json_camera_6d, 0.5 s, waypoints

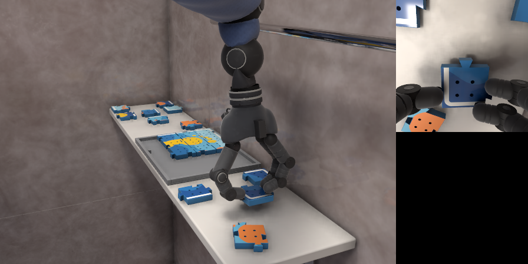R 110 120 766, 12 97 22, 91 -19 37, 40, tips 0 -33 159, 15 35 162, -15 23 157. Base. Camera 403, 0 -94 -33
{"arm": {"position": [0.110, 0.120, 0.766], "rotation": [-0.401, -0.156, 0.903, 0.909, -0.192, 0.370], "gripper": 0.040, "thumb": [0.000, -0.033, 0.159], "index": [0.015, 0.035, 0.162], "middle": [-0.015, 0.023, 0.157]}, "base": [0.000, 0.000, 0.000]}

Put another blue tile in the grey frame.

{"arm": {"position": [0.109, 0.112, 0.766], "rotation": [-0.432, -0.152, 0.889, 0.894, -0.201, 0.400], "gripper": 0.025, "thumb": [0.000, -0.024, 0.155], "index": [0.015, 0.021, 0.156], "middle": [-0.015, 0.023, 0.157]}, "base": [0.000, 0.000, 0.000]}
